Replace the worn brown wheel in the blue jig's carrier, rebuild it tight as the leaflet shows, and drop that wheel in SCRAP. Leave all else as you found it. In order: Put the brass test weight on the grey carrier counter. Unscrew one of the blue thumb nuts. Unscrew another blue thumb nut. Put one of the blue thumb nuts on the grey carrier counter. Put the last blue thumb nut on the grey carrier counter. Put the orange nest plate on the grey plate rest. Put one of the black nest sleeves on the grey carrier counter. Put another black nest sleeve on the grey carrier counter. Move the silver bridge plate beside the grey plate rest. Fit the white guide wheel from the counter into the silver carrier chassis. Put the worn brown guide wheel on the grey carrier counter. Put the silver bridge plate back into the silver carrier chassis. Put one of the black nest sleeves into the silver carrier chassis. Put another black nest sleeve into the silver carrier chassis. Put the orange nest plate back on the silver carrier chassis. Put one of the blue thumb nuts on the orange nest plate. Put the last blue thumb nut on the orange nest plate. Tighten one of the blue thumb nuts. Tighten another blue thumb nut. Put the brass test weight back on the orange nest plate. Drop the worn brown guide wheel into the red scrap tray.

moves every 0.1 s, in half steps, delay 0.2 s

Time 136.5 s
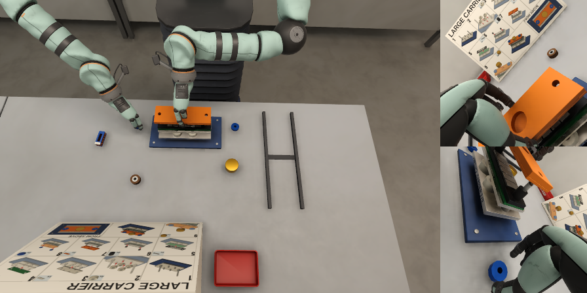C567 R437688353500600500563500423027t513512604i513566606m505536563e376597403 L479665347500600500501500600034t513493605i513430606m506462552e552626386

L501504502498502499500
L503502503
L503500503500500500500
hold
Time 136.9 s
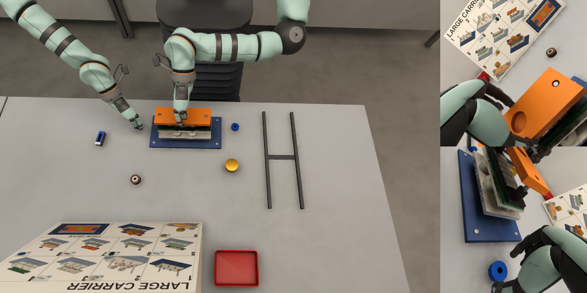C567 R437688353500600500563500423027t513512604i513566606m505536563e376597403 L478667347501600499502501600034t513493605i513430606m506462552e552626386

L500498500
hold
hold
L503496503
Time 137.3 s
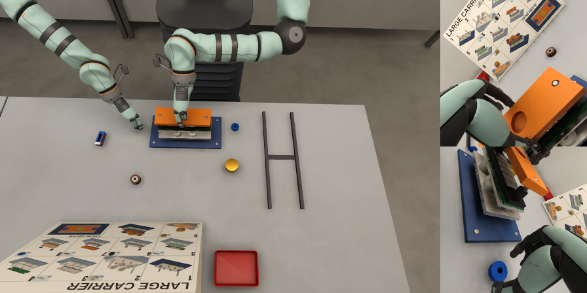C567 R437688353500600500563500423027t513512604i513566606m505536563e376597403 L478667347501600500502500600034t513493605i513430606m506462552e552626386

L505498503
hold
hold
L501498502
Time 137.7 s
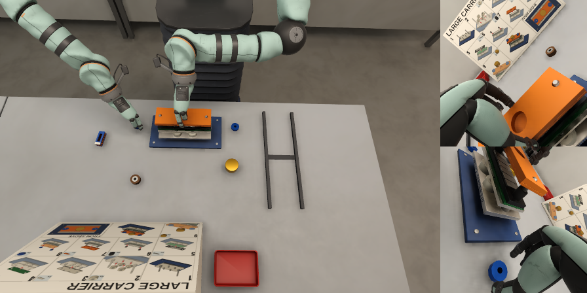C567 R437688353500600500563500423027t513512604i513566606m505536563e376597403 L479668347501600500502500600034t513493605i513430606m506462552e553626387

hold
hold
L499496502
L501498502
hold
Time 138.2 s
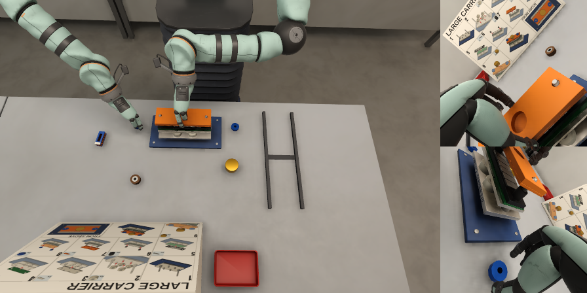C567 R437688353500600500563500423027t513512604i513566606m505536563e376597403 L479668347501600500502500600034t513493605i513430606m506462552e553627387

hold
hold
L502504501
L502510501
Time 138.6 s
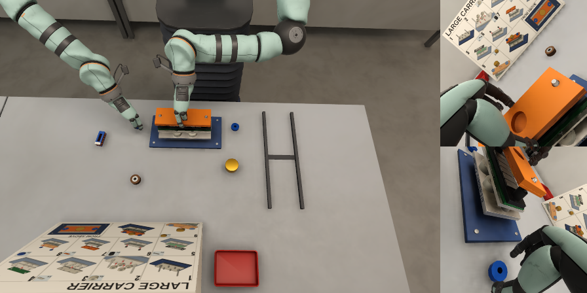C567 R437688353500600500563500423027t513512604i513566606m505536563e376597403 L478668347501600500502500600034t513493605i513430606m506462552e552627387

L501506502
hold
hold
hold
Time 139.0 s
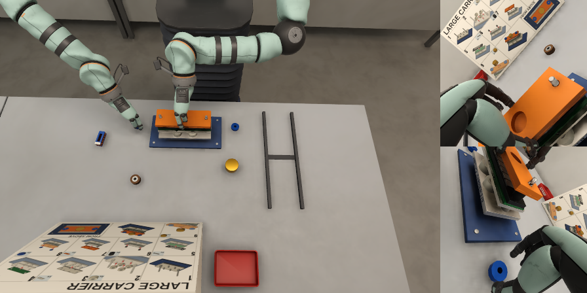C567 R437688353500600500563500423027t513512604i513566606m505536563e376597403 L478670347501600500502500600034t513493605i513430606m506462552e552627387

Lt500490499i501511499
Lt499500500i500501500
Lt500501500i500499500
Lt500501500i500498500
Lt500501500i500498500
Lt500502500i500497500
Lt500509500i500491500m500501504
Lt500507500m500501505
hold
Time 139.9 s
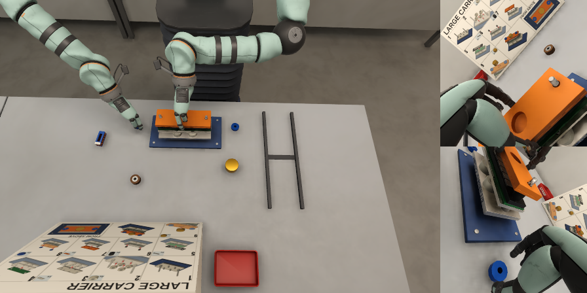C567 R437688353500600500563500423027t513512604i513566606m505536563e376597403 L478670347501600500502500600040t513497605i513426606m506462552e552627387

Lm500500505
Lm500500505
hold
L503486503m500500503
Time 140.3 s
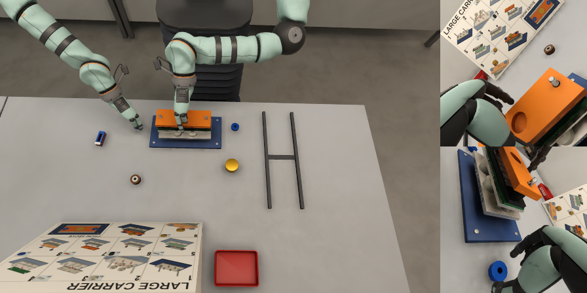C567 R437688353500600500563500423027t513512604i513566606m505536563e376597403 L478670347501600500502500600049t513503605i513419606m506463559e552627387

L503466503e498488491
L508452502
L516448502501502498500
L538456506501506498500
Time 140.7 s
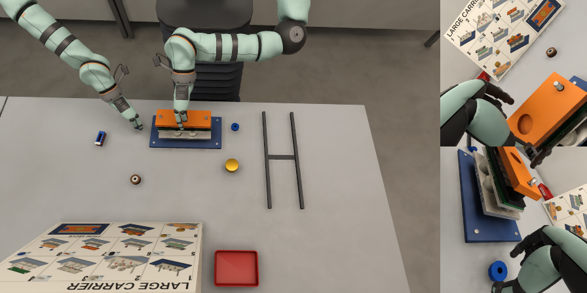C567 R437688353500600500563500423027t513512604i513566606m505536563e376597403 L479665347501600500502500600049t513503605i513419606m506463562e553626386

L568466510500512500500
L596478511500518500500e606486505
L610492513502524501500
L612510513502526501500
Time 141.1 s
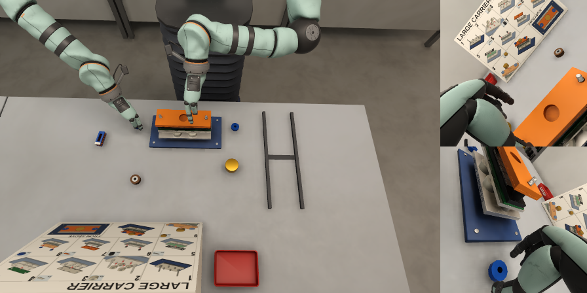C567 R436688353500600500563500423027t513512604i513566606m505536563e376597403 L489657348501600499509501600049t513503605i513419606m506463562e562624386

L605532511500526500500
L586560510500522500500
L564586509502516501500
L540594506502510501500
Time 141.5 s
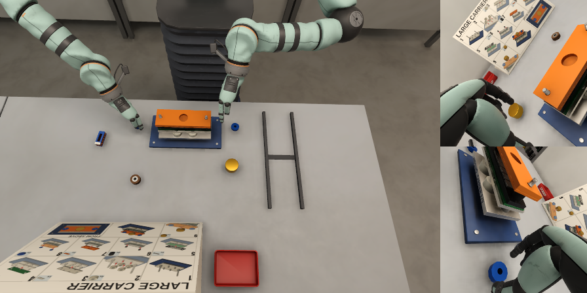C567 R437688353500600500563500423027t513512604i513566606m505536563e376597403 L513662351500600499528501596049t513503605i513419606m506463562e589621393

L520586503500508500500e506520524
L508570502e496518514
L503550503
L501528502
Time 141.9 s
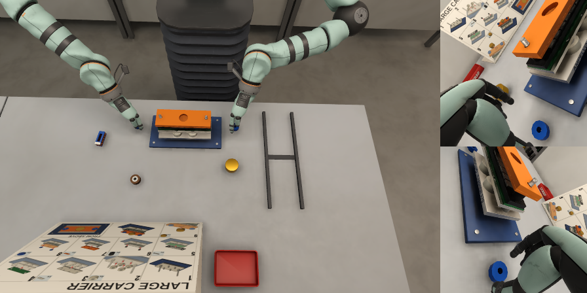C567 R437688353500600500563500423027t513512604i513566606m505536563e376597403 L520682351501600500536500593049t513503605i513419606m506463562e596624402

L499508502
hold
hold
hold
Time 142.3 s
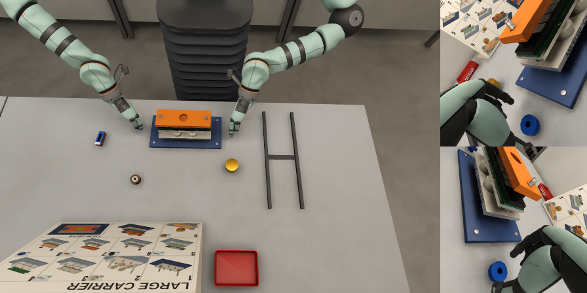C567 R437688353500600500563500423027t513512604i513566606m505536563e376597403 L520688351500600500535500594049t513503605i513419606m506463562e595627404

L501498502500502500500
Re498510508
Re491528525
Re491540533
Re492546537
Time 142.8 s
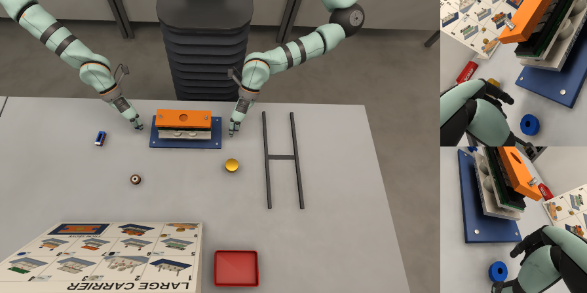C567 R437688353500600500563500423027t513512604i513566606m505536563e375598404 L521688351500600500536500593049t513503605i513419606m506463562e595627404

Re496550540
Re501556544
Re505560545
R502498501e512564547
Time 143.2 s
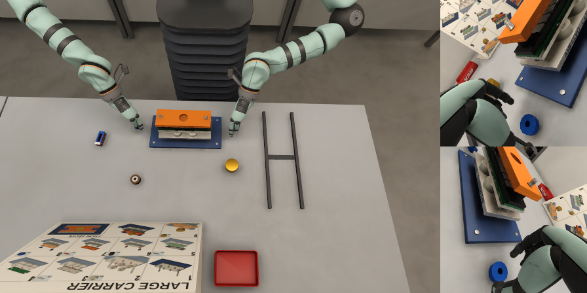C567 R437688353500600501563500423027t513512604i513566606m505536563e374607412 L521688352500600500536500593049t513503605i513419606m506463562e595627404

Re517562544
R499496502
hold
hold
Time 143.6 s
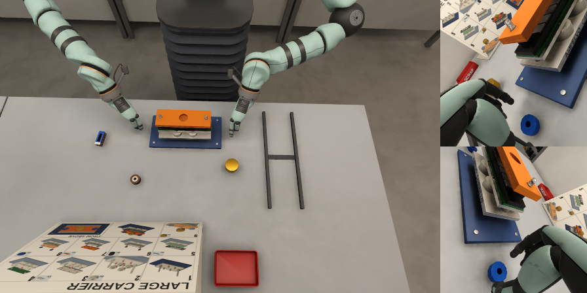C567 R437688353500600501563500423027t513512604i513566606m505536563e376621422 L521688352500600500536500593049t513503605i513419606m506463562e595626404

hold
Le497512510
L499496502e492534529
Le484546543
Le479550548
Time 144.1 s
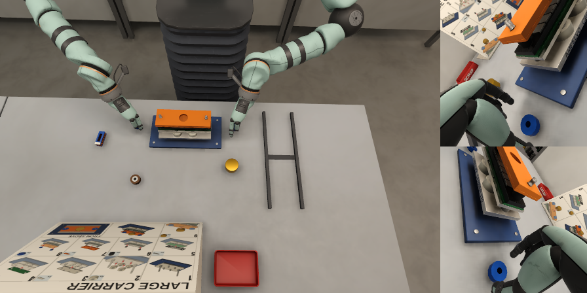C567 R437688353500600500563500423027t513512604i513566606m505536563e376621423 L521688351500600500536500593049t513503605i513419606m506463562e595628404

L501498502e479542542
Le488522522
hold
hold
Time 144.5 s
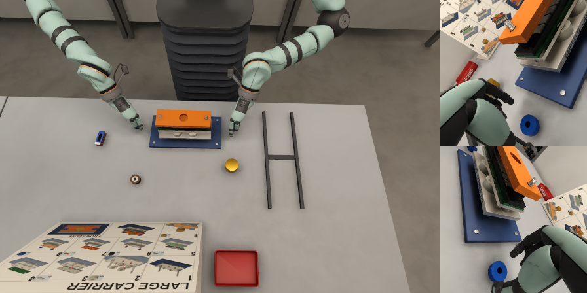C567 R437688353500600500563500423027t513512604i513566606m505536563e376621423 L520688352500600500536499593049t513503605i513419606m506463562e591638414

R501508502t500502500i500498499 L501508502t500495500i500504500
R501518502t500507500i500493499m500500498 L501518502t500490500i500510500
R501518502t500502500i500498500m501500500 L499520502499498502500t500489500i500511500
R501516502i500501500 L499516502t500489500i500511500
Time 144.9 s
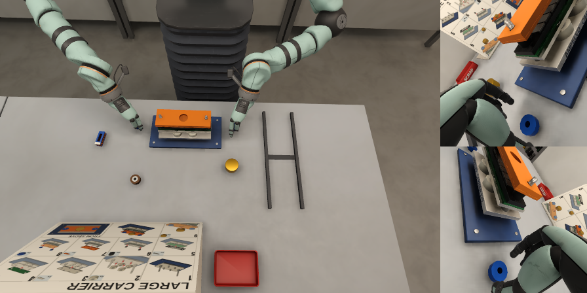C567 R437689353500600500563500422026t513512604i513566605m505536563e376622423 L521689352500600500536500593048t513502605i513420606m506463562e591638415

R501508502t500498500m500500501 L501508502t500501500i499500500
Ri500501500 Lt500495500i500505500m500500499
Lt500501500i500502500m499500500
Lt500497500i500504500
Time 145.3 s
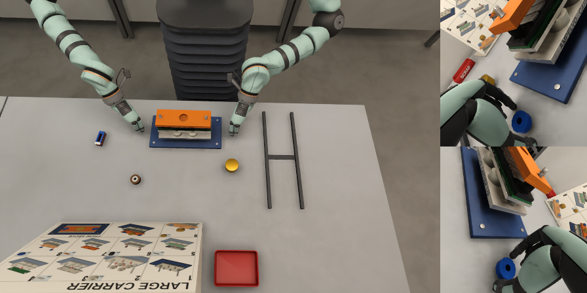C567 R437693353500600500563500423023t513515604i513564605m506536562e378624423 L520693352500600500535500594031t513491605i513432606m506463562e590640416

Lt500496500i500502500
hold
L500498500t500500499i500502500
L498498499t501493499i501510499m501500499
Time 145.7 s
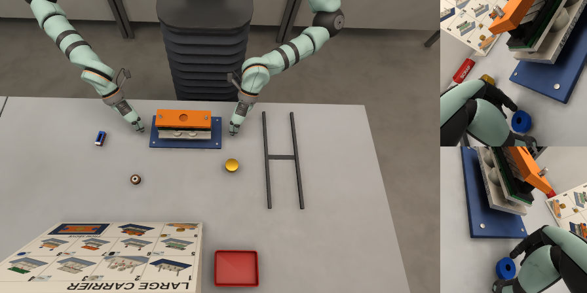C567 R437693353500600500563500423024t513514604i513564605m505536562e378624423 L520693352500600500535500594027t513489605i513434606m505463562e590640416

Lt500499500i500501500m501500500
hold
Lm500500501
hold
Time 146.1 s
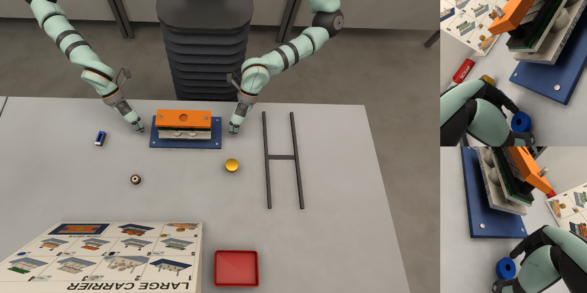C567 R437693353500600500563500423024t513514604i513564605m505536562e378624423 L520693351500600500535500594021t513485604i513439605m505463562e589640416

Rt500505500i500496500 Lt500495500i500506500
Lt500494500
Ri500495500 Lt500494500i500506500
Rt500504500i500496500 Lt500495500i500507500
Rt500504500i500496500 Lt500495500i500507500
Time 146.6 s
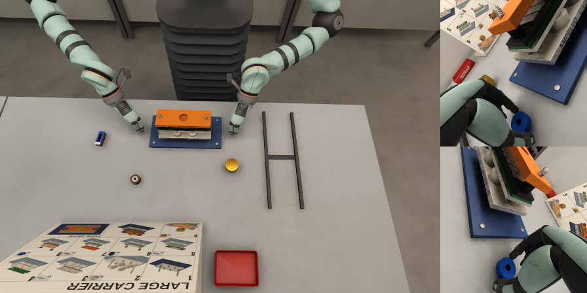C567 R437693353500600500563500423019t513517604i513562605m505536562e378624423 L520693351500600500535500594019t513483605i513440606m505463563e589640416

Ri500496500 Lt500499499i500503499
Rt500499500i500498500 Lt500495499i501506498m500500499
Rt500503499i500497499 Lt500490498i501509497m500500497
Rt501507498i501493498m500500498 Lt501487497i502511497
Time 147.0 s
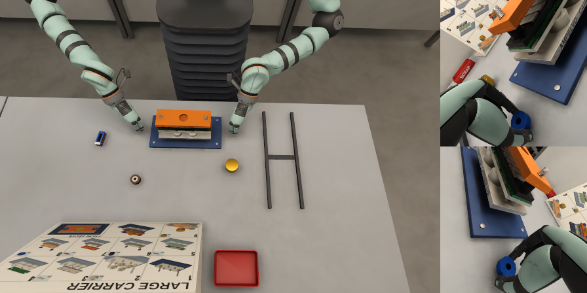C567 R437693353500600500563500423014t513520604i513559605m505536562e378624423 L520693351500600500535500594014t513480605i513444606m505463563e589640416

Rt501511497i501490497m500500497 Li501510497m500500497
R501488502t501510498 L501486502i501511497m500500497
R501470502m500500497 L501466502
R502448501498498501500i501491498m500500497 L501442502i502512497m500500497
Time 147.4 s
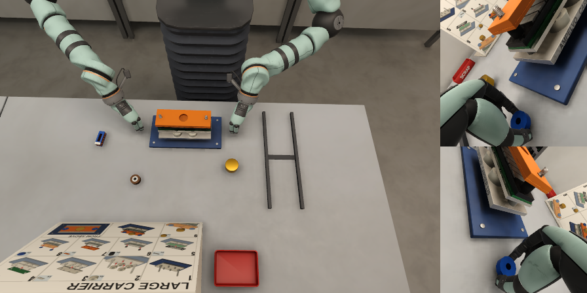C567 R437693353500600500563500423013t513521604i513557605m505536561e378624423 L520693351500600500535500594013t513479604i513445605m505463560e589640416

R502426501499494502500t500506499i501494499e481468495 L499418502
R506408500500488500500t500505499i501496499m500500497 L492398500
R515394500500478500500t500506499i501494499 L482386497m500500498
R523398498500468500500t500507499i501493499m500500497 L466396495501498498500
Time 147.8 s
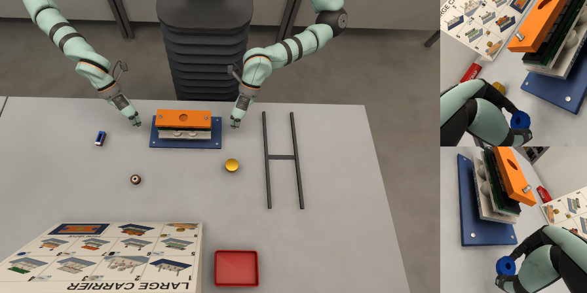C567 R437682353499600500565500424013t513522604i513557605m505536557e374619423 L520681351499600500535500594012t513479604i513445606m506463556e591637414

R533418494502460499500t501508498i501491498 L444420491e451488442
R539442492502452499500t501509498i501490498m500501498 L425454486500496500500m500499498e432494445
R548464492502446501500 L411488485
R552480491500444500500t501511498i501490498 L424510488500498500500
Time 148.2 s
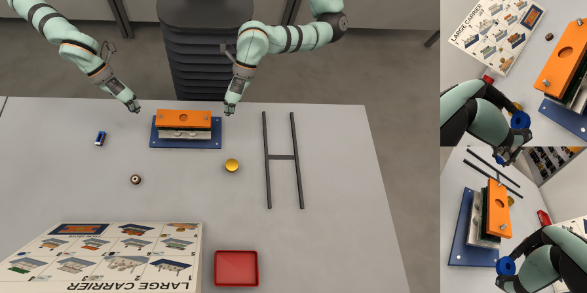C567 R442662352499600499580500440013t512521604i513557605m505536554e371607415 L512659350500600500535500594012t513479604i513445606m506463555e586634403

R552492491501444498500t501510498i501491498m500501499 L454526494
R552500493501448498500i502490497 L482524499
R549506494500454500500 L497510503
R541512494499466502500
